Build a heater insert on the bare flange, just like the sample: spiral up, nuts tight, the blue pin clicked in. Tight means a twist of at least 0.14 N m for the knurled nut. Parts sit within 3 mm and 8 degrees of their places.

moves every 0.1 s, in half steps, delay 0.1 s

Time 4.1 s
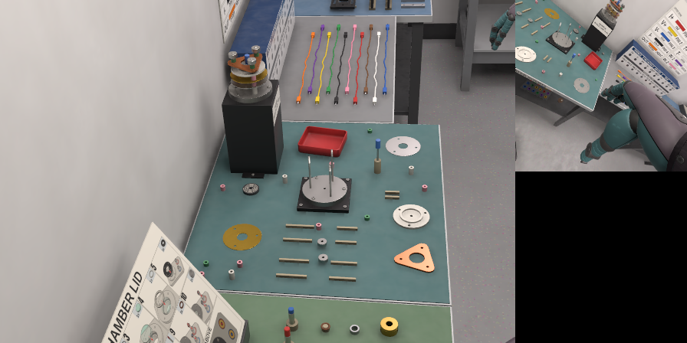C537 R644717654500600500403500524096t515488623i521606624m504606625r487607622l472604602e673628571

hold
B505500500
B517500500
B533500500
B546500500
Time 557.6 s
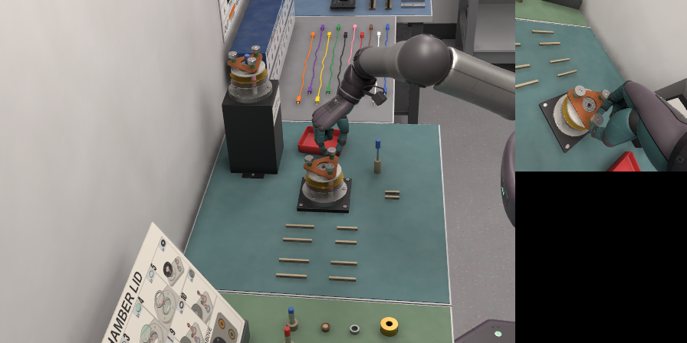C537 R525764625500600500406500465012t517527624i515564626m507545569r490542562l479541555e566672562

Rt486504500i512497500
Rt486506500i512494500
Rt493508499i506493499
Rt501509499i499491498
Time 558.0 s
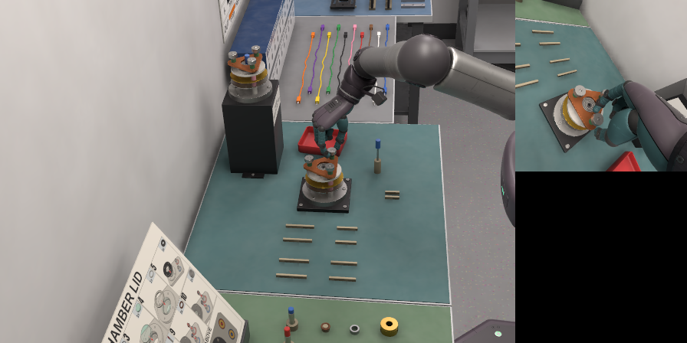C537 R525764625500600500406500465007t502530624i529560626m507545569r490542562l479541555e566672562

Rt507510499i495490498
Rt508509499i494490497
Rt509506500i496492498
Rt509505499i496493497
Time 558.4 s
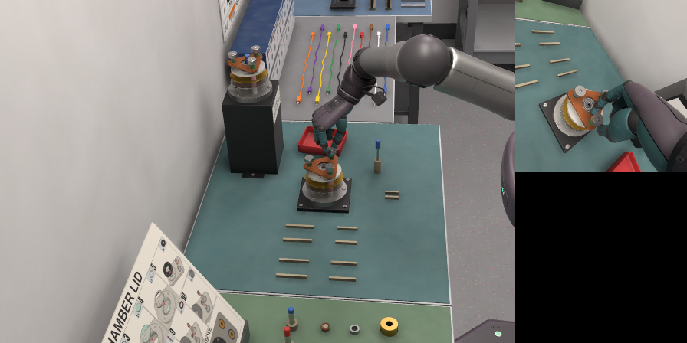C537 R525764625500600500406500465000t504535624i527556626m507545569r490542562l479541555e566672562

Rt509505499i495493497
Rt510506498
Rt510506498i494493497
Rt511508498i495492497
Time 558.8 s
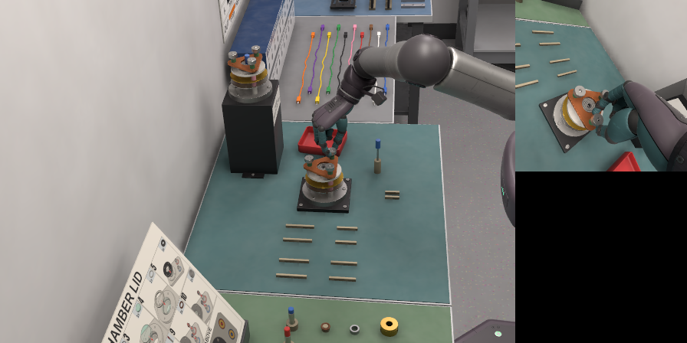C537 R525764625500600500406500465004t507532624i523559626m507545569r490542562l479541555e566672562

Rt511509497i495491496
Rt510510497
hold
Rt504498500i499501500
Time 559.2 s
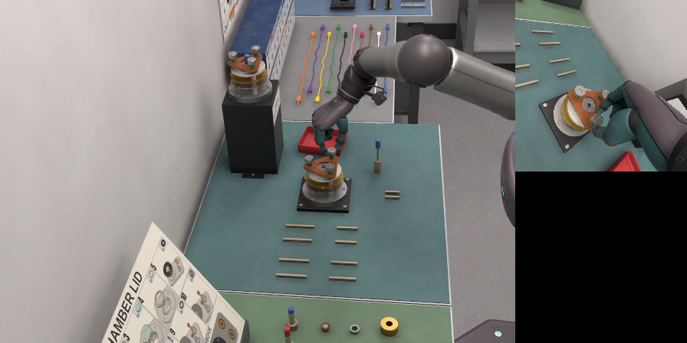C537 R525764625500600500406500465008t514530624i516561626m507545569r490542562l479541555e566672562

Rt503495500i499504500
Rt501496500
Rt494498500i505501500
Rt488502500i511497500
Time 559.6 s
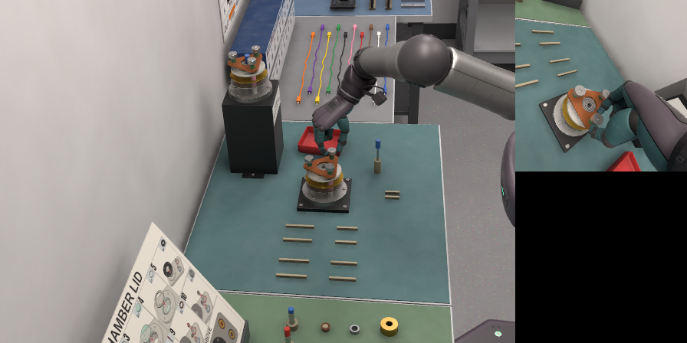C537 R525764625500600500406500465014t517526624i515565626m507545569r490542562l479541555e566672562

Rt485506500i513494500
Rt490507499i509493499
Rt498508500i502492499
Rt505510499i496491498
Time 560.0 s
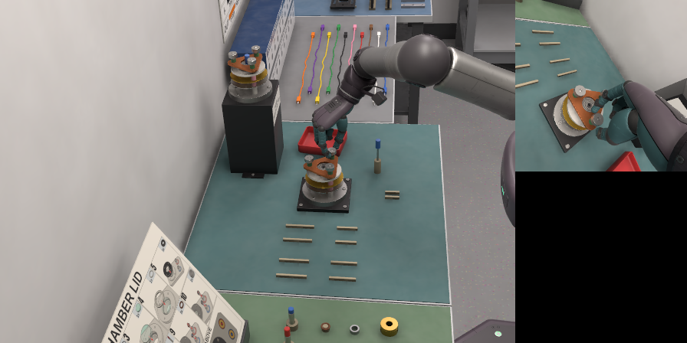C537 R525764625500600500406500465005t501531624i529559625m507545569r490542562l479541555e566672562

Rt508510499i494490497
Rt509506500i495492498
Rt509505499i496493497
Rt509505499i495493497
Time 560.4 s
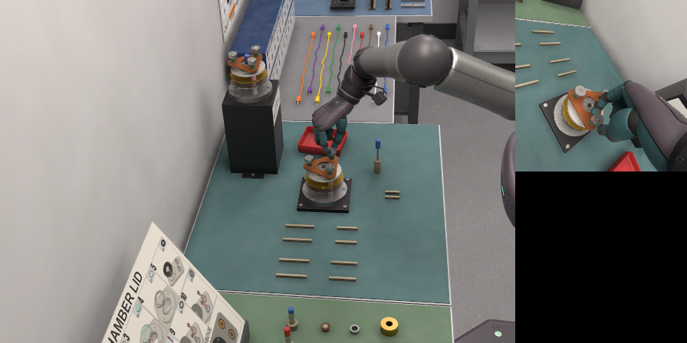C537 R525764625500600500406500465001t504535625i527557626m507545569r490542562l479541555e566672562

Rt509506498
Rt509507498i494493497
Rt510508497i495492496
Rt510508497i495491496
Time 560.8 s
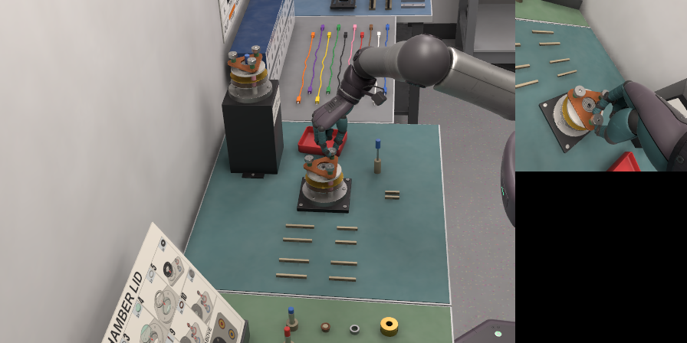C537 R525764625500600500406500465005t509532624i522559626m507545569r490542562l479541555e566672562

Ri496490497
Rt507510497
Rt503499500i498500500
Rt502496500i500503500
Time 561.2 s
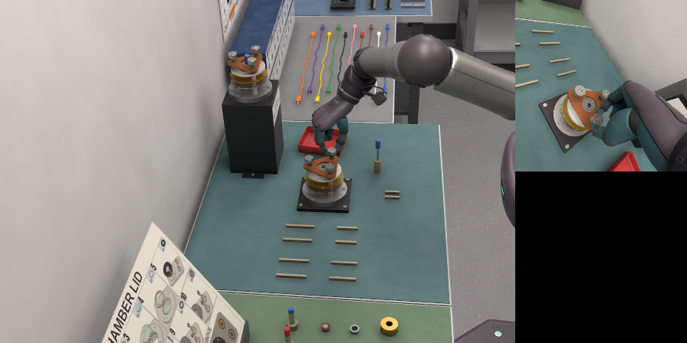C537 R525764625500600500406500465007t516530624i515561626m507545569r490542562l479541555e566672562

Rt501495500i500504499
Rt496497500i503503499
Rt490500500i509500500
Rt486504500i513496500
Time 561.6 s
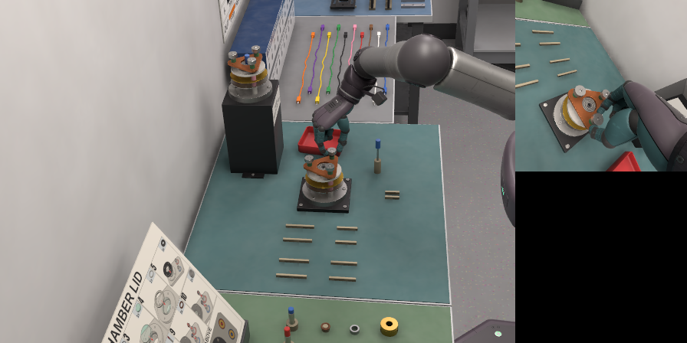C537 R525764625500600500406500465013t515526624i517565625m507545569r490542562l479541555e566672562

Rt487507500i512493500
Rt494508499i505492499
Rt503509499i498491498
Rt508510499i494490498
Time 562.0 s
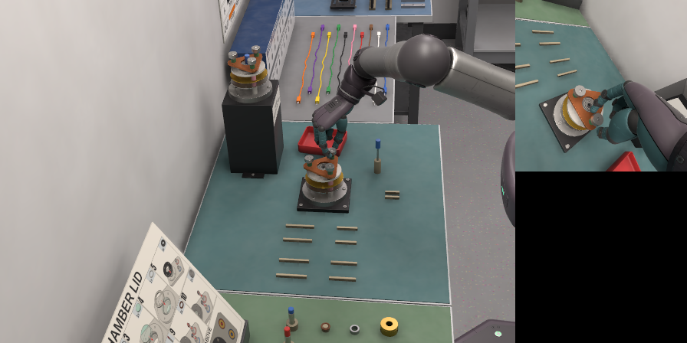C537 R525764625500600500406500465003t501533624i530557625m507545569r490542562l479541555e566672562

Rt509506500i494492498
Ri495493498
Rt508505499
Rt509506499i495493497
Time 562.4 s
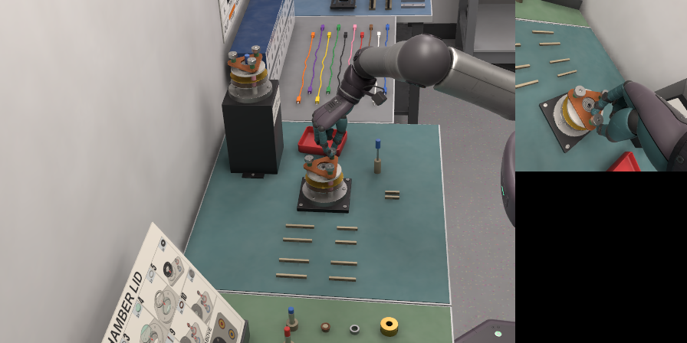C537 R525764625500600500406500465001t505534624i526556626m507545569r490542562l479541555e566672562

Rt510506498i495494497
Rt511507498i494493497
Rt511508497i495492496
Rt510509497i495491496
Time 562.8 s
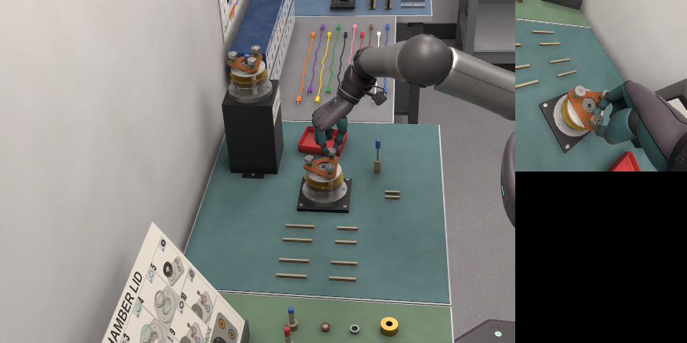C537 R525764625500600500406500465006t510531625i521560626m507545569r490542562l479541555e566672562

Ri497490497
Rt504500500i498500500
Rt502498500i499502500
Rt502496500i500504500
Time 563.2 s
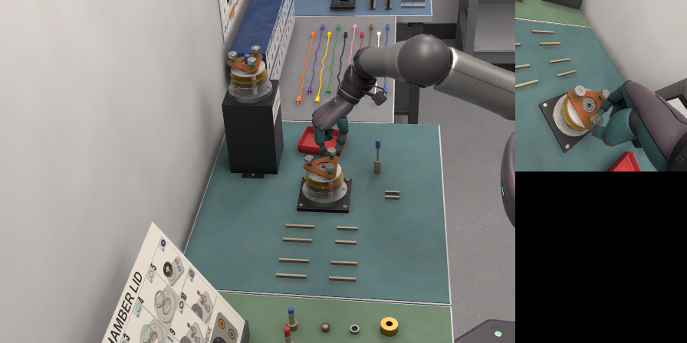C537 R525764625500600500406500465009t516529625i515562626m507545569r490542562l479541555e566672562

Rt499496499i501503499
Rt493498500i507501500
Rt487503500i511497500
Rt486506500i513494500
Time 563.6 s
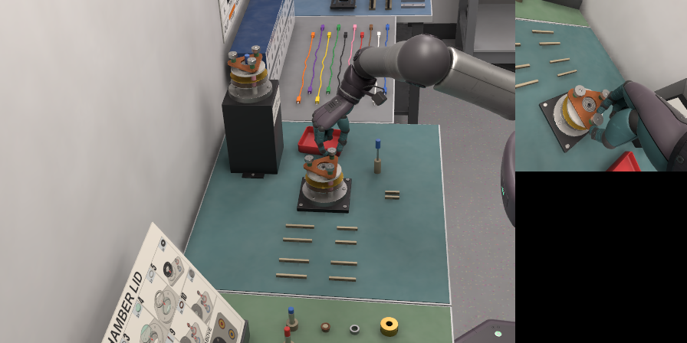C537 R525764625500600500406500465014t512526624i520565626m507545569r490542562l479541555e566672562

Rt492508499i508493499
Rt500509500i501492499
Rt506510499i495490498
Rt508510499i494489497
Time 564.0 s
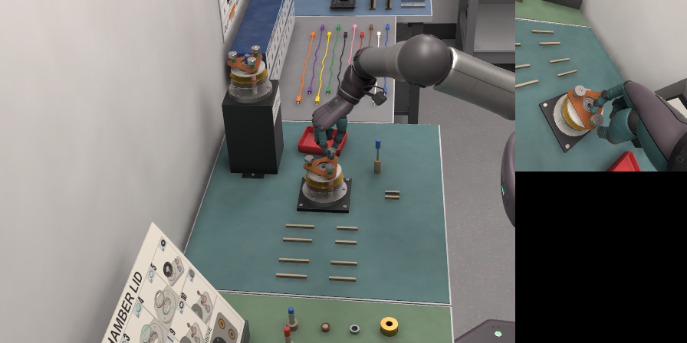C537 R525764625500600500406500465001t503535624i529557625m507545569r490542562l479541555e566672562

Rt508506499i495492497
Rt508505499i495493497
Rt509505499i495493497
Rt510506498i495493497
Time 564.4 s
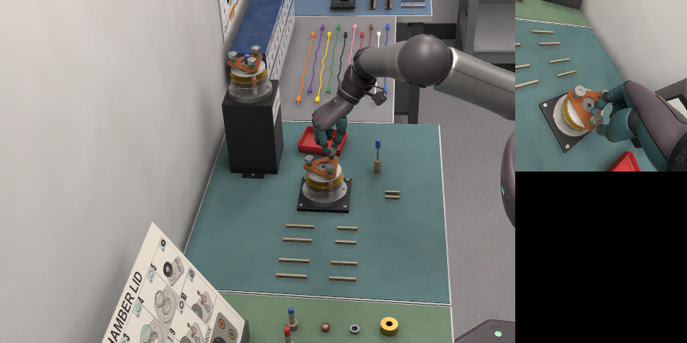C537 R525764625500600500406500465001t505534624i526557626m507545569r490542562l479541555e566672562

Rt510507498i494493497
Rt511507498i494492497
Rt511508497i495491496
Rt510510497i497490497
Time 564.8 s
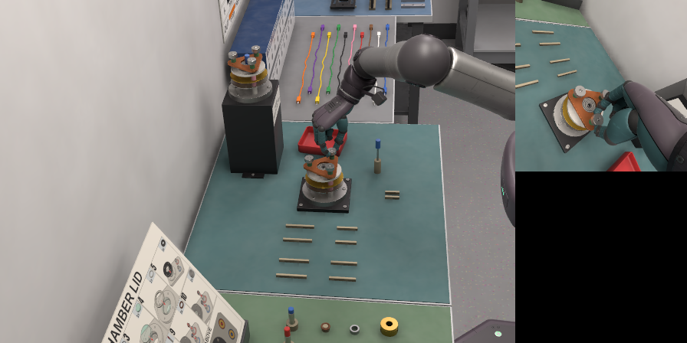C537 R525764625500600500406500465007t510530625i519560626m507545569r490542562l479541555e566672562

hold
Rt504499500i499501500
Rt502496499i499503499
Rt501496500
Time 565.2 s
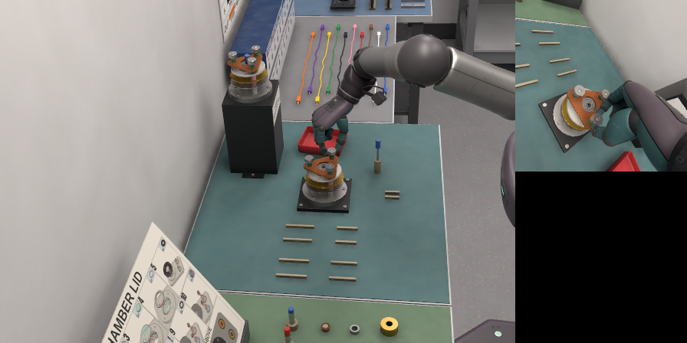C537 R525764625500600500406500465010t516529624i516563626m507545569r490542562l479541555e566672562

Rt495498500i504501499
R502500501t489501500i510499500
Rt485505500i513495500
Rt489507500i510493500
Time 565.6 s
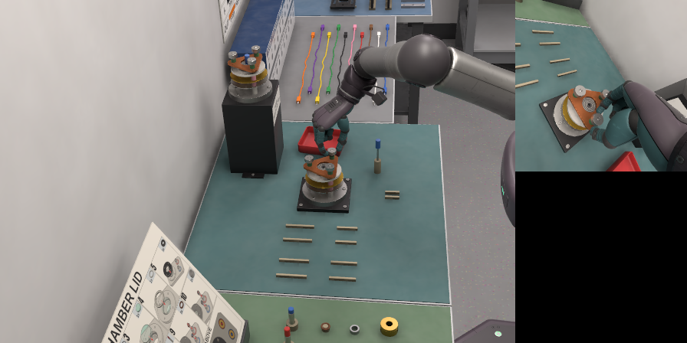C537 R525764625500600500406500465012t509527624i522564625m507545569r490542562l479541555e566672562

Rt497508500i504492499
Rt504510499i497491498
Rt508510499i494490498
Rt509506499i495492498
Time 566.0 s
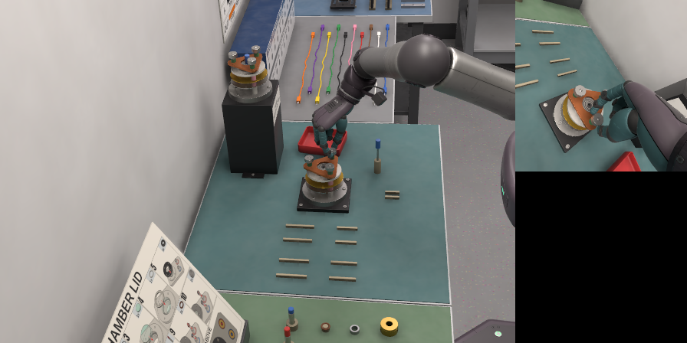C537 R525764625500600500406500465000t503535624i528556625m507545569r490542562l479541555e566672562

Ri496493498
Rt509506499i496493497
Rt509506499i495493497
Rt510507498i494493496
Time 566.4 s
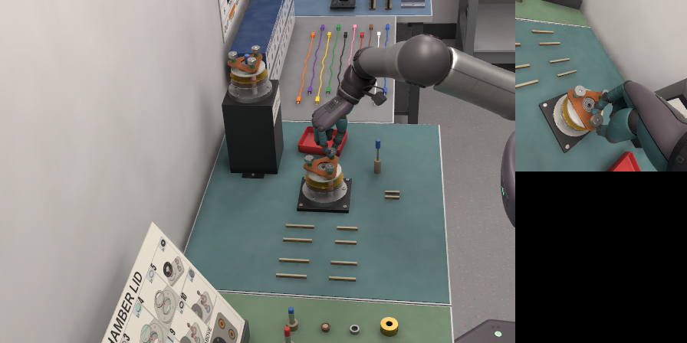C537 R525764625500600500406500465002t506533624i526557626m507545569r490542562l479541555e566672562

Rt510507497i494493496
Rt510508497i494492496
Rt509509497
Ri498490497
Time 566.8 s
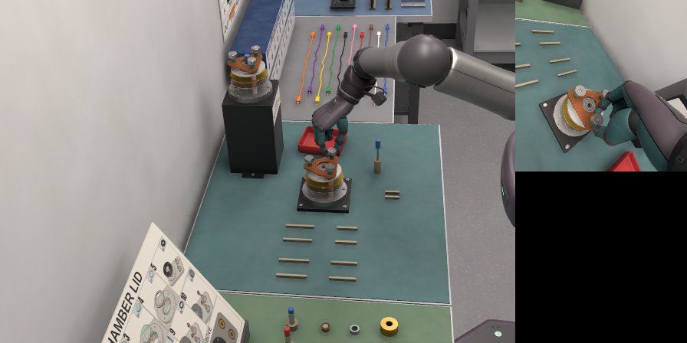C537 R525764625500600500406500465007t513531624i518560625m507545569r490542562l479541555e566672562

Rt503499500i498500500
Rt502496500i499503500
Rt501495500i499504500
Rt498497500i502503500
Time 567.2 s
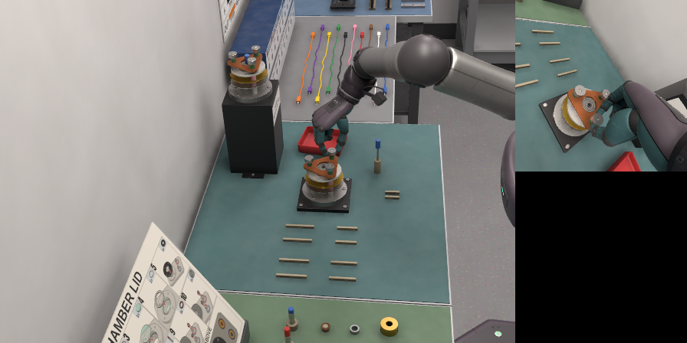C537 R525764625500600500406500465011t517528624i515563626m507545569r490542562l479541555e566672562

Rt491499500i507500500
Rt486504500i512496500
Rt486507500i512494500
Rt493508499i507493499
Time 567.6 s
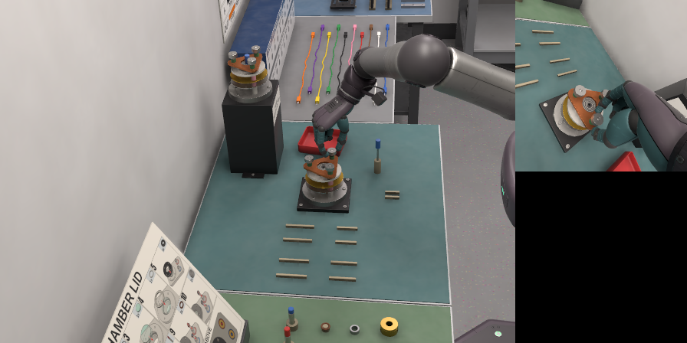C537 R525764625500600500406500465011t506528624i525562626m507545569r490542562l479541555e566672562

Rt502509499i500492498
Rt508510499i495490498
Rt508509499i494490498
Rt508505500i495493498
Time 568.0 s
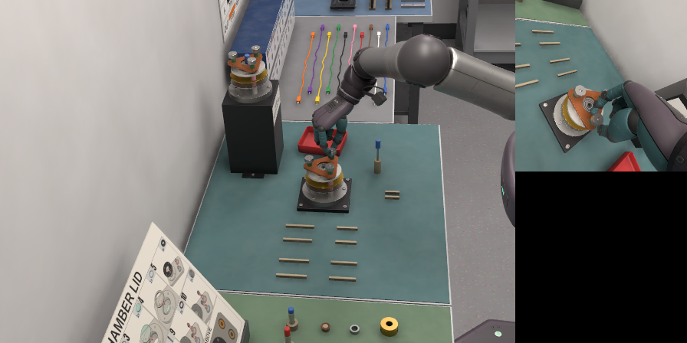C537 R525764625500600500406500465000t504536624i528556625m507545569r490542562l479541555e566672562

Rt508505499
Rt509505499i495494497
Rt510506498i495494497
Rt510506498i494493497
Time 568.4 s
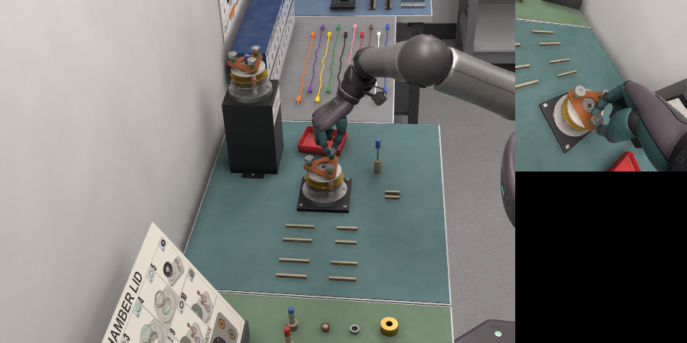C537 R525764625500600500406500465002t506533624i524557626m507545569r490542562l479541555e566672562

Rt511507497i495492496
Rt510509497i495491496
Rt509510497i497490497
Ri499490497
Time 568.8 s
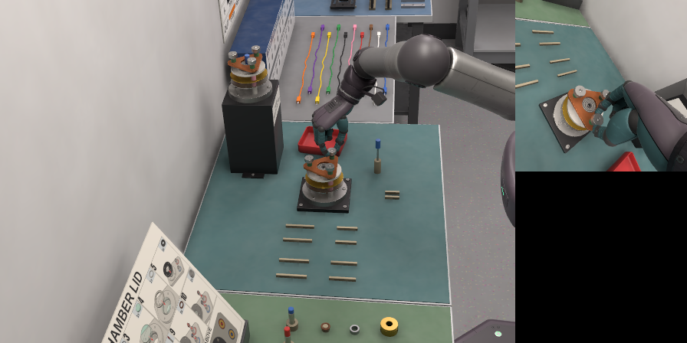C537 R525764625500600500406500465007t513530624i517561625m507545569r490542562l479541555e566672562

Rt503498500i499502500
Rt502495500i500504500
Rt499496500
Rt494498500i506502500
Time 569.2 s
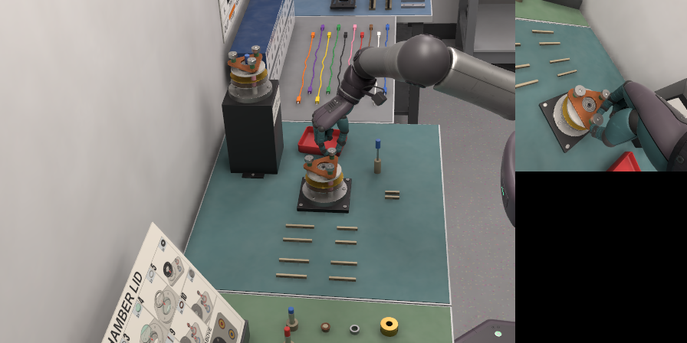C537 R525764625500600500406500465012t517527624i515564626m507545569r490542562l479541555e566672562

Rt488502500i511498500
Rt486506500i513494500
Rt490507499i509493499
Rt498508500i502492499
